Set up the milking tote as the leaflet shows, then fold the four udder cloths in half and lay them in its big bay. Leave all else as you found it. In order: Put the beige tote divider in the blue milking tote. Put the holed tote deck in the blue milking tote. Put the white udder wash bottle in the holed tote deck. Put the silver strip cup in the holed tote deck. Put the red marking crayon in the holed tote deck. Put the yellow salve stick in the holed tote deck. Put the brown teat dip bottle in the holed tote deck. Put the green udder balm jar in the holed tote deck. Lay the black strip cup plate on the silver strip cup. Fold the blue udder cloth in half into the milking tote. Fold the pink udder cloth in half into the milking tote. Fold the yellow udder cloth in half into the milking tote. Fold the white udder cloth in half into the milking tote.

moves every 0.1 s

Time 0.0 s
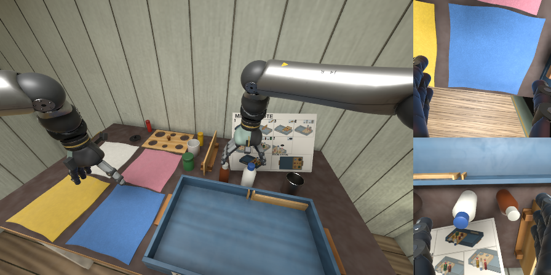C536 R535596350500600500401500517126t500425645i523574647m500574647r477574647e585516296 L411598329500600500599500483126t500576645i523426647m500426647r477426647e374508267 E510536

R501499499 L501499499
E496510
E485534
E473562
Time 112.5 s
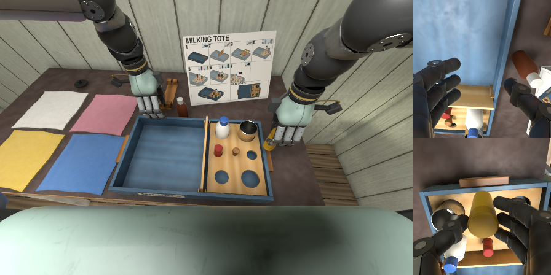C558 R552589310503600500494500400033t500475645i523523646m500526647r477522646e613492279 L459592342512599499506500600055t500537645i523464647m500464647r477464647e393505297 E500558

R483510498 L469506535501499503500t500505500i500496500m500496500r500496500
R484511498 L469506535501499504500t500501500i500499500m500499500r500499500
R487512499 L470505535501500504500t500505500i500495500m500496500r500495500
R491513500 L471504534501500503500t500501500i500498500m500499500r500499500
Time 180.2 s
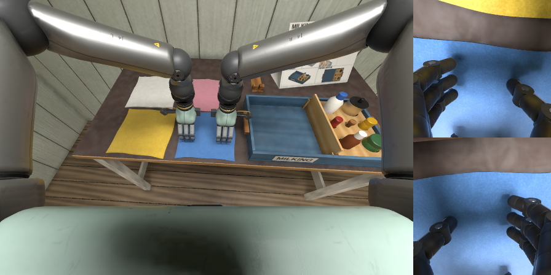C558 R519632341500600498494498400063t500459644i523540646m500539646r477540646e578520318 L482631344500600499506501600063t500541645i523460646m500460647r477461646e423522319 E500558

R500506500 L500506499
R500503500 L500503499
R500501499 L500502499
hold
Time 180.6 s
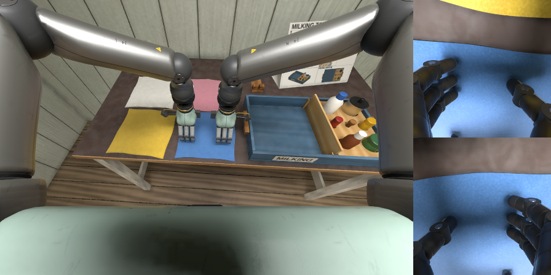C558 R519634341500600499494499400063t500459644i523540646m500539646r477540646e578522319 L482633344500600499506501600063t500541645i523460646m500460647r477461646e423523319 E500558

R500500499
hold
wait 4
L501499499
hold
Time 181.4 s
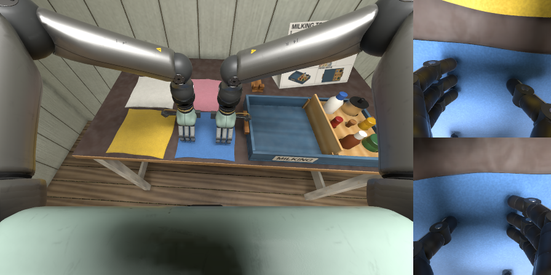C558 R519634341500600499494499400063t500459644i523540646m500539646r477540646e578522319 L482633344500600499506501600063t500541645i523460646m500460647r477461646e423523319 E500558

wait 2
R500500499 L500500499
R500501499 L500501499
L500501499
R500501499 L500501499
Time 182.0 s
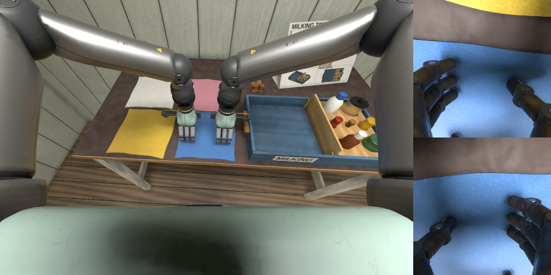C558 R519634341500600499494499400063t500459644i523540646m500539646r477540646e578522319 L482634344500600499506501600063t500541645i523460646m500460647r477461646e423524320 E500558

hold
Lt500501500
Rt500500501
Rr500500501
Rt500502500i500498500m500499500r500498500 Lt500499500i500502500m500502500r500502500
Rt500505500m500498500 Lt500496500
Rt500513499i500494500m500493500r500494500 Lt500488499i500506500m500506500r500506500
Rt500520496i500490499m500489499r500490499 Lt500481497i500510499m500510499r500510499
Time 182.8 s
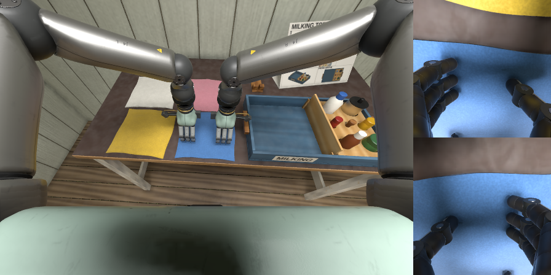C558 R519634341500600499494499400059t500462645i523539646m500538647r477539646e578522319 L482634344500600499506501600059t500539645i523461647m500461647r477462647e423524320 E500558

Rt500523494i500487498m500487498r500487498 L500500499t500478495i500513498m500513498r500512498
Rt500518495i500487498m500488498r500487498 Lt500481495i500513498m500513498r500513498
Rt500509498i500491499m500492499r500491499 Lt500489498i500509499
Rt500499501i500497500m500498500r500497500 Lt500499500i500503500m500503500r500503500
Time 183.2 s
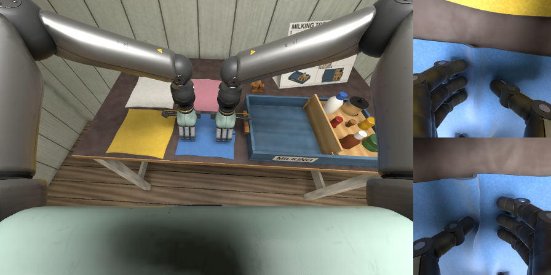C558 R519635341500600498494498400025t500482640i523525645m500525645r477526645e578522319 L482634344500600499506501600025t500518641i523475645m500475645r477475645e423524320 E500558

Rt500489503i500504501m500505501r500504501 Lt500511503i500496501m500496501r500495501
Rt500484505i500508502m500508502r500508502 Lt500517504i500492502m500492502r500491502
Rt500485504i500508502m500509502r500509502 Lt500515504i500492502m500492502
Rt500490502i500508501m500508501r500508501 Lt500510502i500492501m500492501r500494501
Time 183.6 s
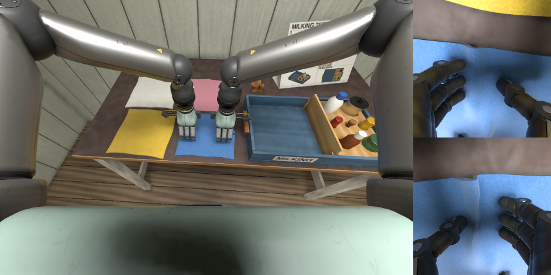C558 R519634341500600499494499400041t500471644i523530646m500530646r477530646e578522319 L482634344500600499506501600041t500529644i523471646m500471646r477470646e423524320 E500558

Rt500493501r500506501 Lt500507501r500495501
Rt500495500i500506500m500505500r500505500 Lt500506500i500494500m500495500
Rt500499500i500500501m500500501r500500501 Lt500502500i500500501m500500501r500500501
Rt500505499i500497500m500497500r500498500 Lt500495500i500503500m500503500r500503500
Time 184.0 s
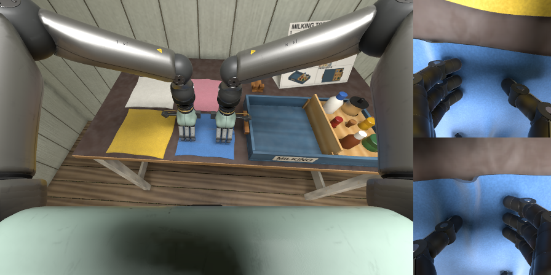C558 R519634341500600499494499400051t500466645i523534646m500534647r477534646e578522319 L482634344500600499506501600050t500534645i523466646m500466647r477467647e423524320 E500558

Rt500514497i500492499m500493499r500493499 Lt500486498i500507499m500507499r500507499
Rt500523494i500488498m500488498r500489498 Lt500479495i500511498m500511498r500510498
Rt500526492i500485497m500485497r500485497 Lt500476492i500514497m500514497r500513497
Rt500519494i500487498m500488498r500487498 Lt500484495i500511498
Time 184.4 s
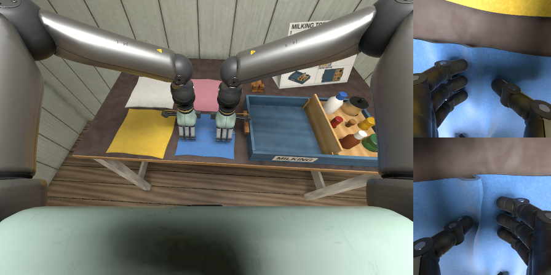C558 R519635341500600498494498400022t500484641i523524645m500524645r477524645e578522319 L482634344500600499506501600024t500517641i523476645m500476645r477476645e423524320 E500558

Rt500509498i500492499 Lt500493498i500506499m500506499r500506499
Rt500498501i500498500m500499500r500498500 Lt500503503i500500501m500501501r500501501
Rt500487506i500505502m500505502r500505502 Lt500512505i500495502m500496502r500496502
Rt500481506i500508502m500508502r500509502 Lt500517505i500493502m500493502r500493502
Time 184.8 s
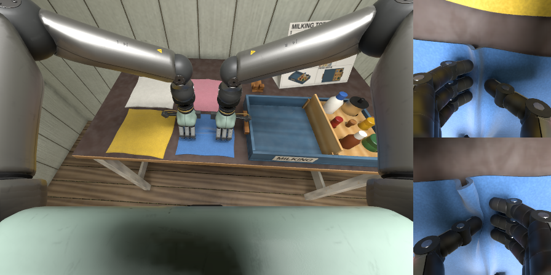C558 R519635341500600499494499400012t500489640i523518645m500519645r477518644e578522319 L482634344500600499506501600015t500514641i523480645m500480645r477480645e423524320 E500558

Rt500483505i500508502r500508502 Lt500514504
Ri500507502m500506502r500507502 Li500495501m500494501r500494501
R500500498t500493501i500506501m500505501r500506501 Lt500506501i500496501m500495501r500495501
Rt500495501i500506501m500504501r500505501 Lt500505501i500496501
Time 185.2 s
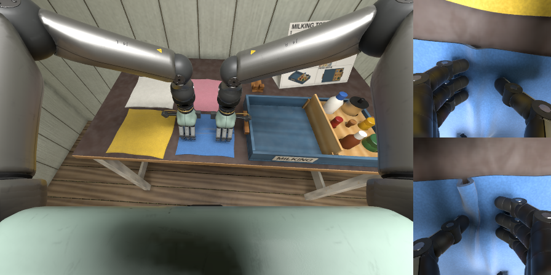C558 R519634341500600499494499400033t500474644i523525646m500525646r477525646e578522319 L482634344500600499506501600033t500526644i523475646m500475646r477475646e423524320 E500558

Rt500499501i500501501m500500501r500501501 Lt500501501i500500501m500500501r500500501
Rt500505499i500496499m500497499r500497499 Lt500497500i500501500m500502500r500502500
Rt500515496i500491498m500492498r500492498 Lt500489497i500505499m500506499r500506499
Rt500522492i500487497m500488497r500488497 Lt500482493i500509497m500510497r500510497
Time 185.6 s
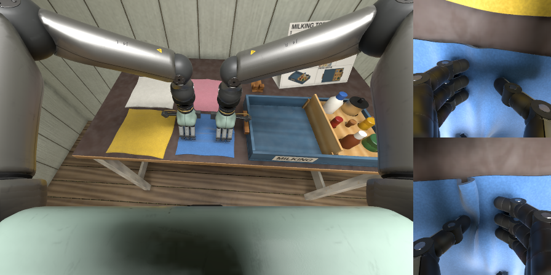C558 R519634341500600498494498400024t500480643i523521646m500522646r477522645e578522319 L482634344500600499506501600028t500522644i523476646m500476646r477477646e423524320 E500558

Rt500522491i500487497m500487497r500487497 Lt500480493i500511497m500511497r500511497
Rt500516493i500489497m500489497r500489497 Lt500484494i500510497m500510497r500510497
Rt500506499i500494499m500494499r500494499 Lt500489497i500508499m500508499r500508499
Rt500500503i500498501m500496500r500498501 Lt500495500
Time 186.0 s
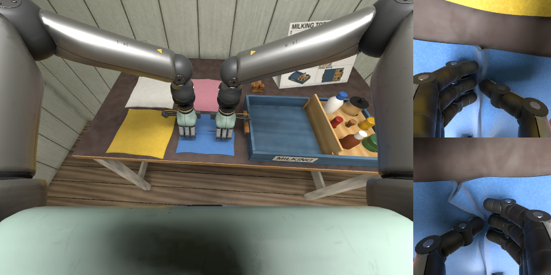C558 R519635341500600498494498400004t500493638i523511643m500515645r477511643e578522319 L482634344500600499506501600002t500506639i523487643m500486644r477488644e423524320 E500558

Rt500498503r500500502 Lt500499501i500503501m500504500r500502501
Rm500496500 Lt500500502i500501501
Rt500500501i500499500m500495499r500499500 Lt500499501i500502501r500501501
Rt500502500i500498500m500495499r500498500
Rt500504499i500497499m500494498r500497499 Lt500497499i500503499m500506499r500503499
Rt500512495i500492498m500489497r500492498 Lt500490496i500507498m500510498r500507498
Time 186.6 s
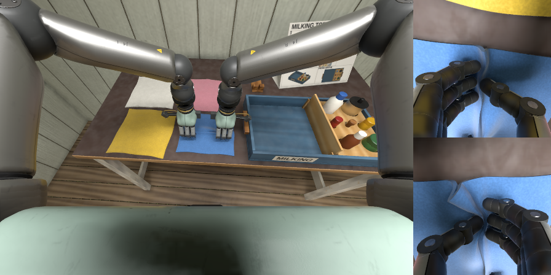C558 R519634341500600499494499400003t500493641i523510644m500514646r477510645e578522319 L482634344500600499506501600002t500506641i523490645m500486646r477490645e423524320 E500558

Rt500517491i500489496m500486495r500489496 Lt500487494i500508497m500512496r500508497
Rt500519489i500489496m500484494r500489496 Lt500481489i500511496m500516494r500511496
Rt500520488i500491496m500482493r500489495 Lt500480488i500510496m500517494r500510496
Lt500479487m500518493r500510496
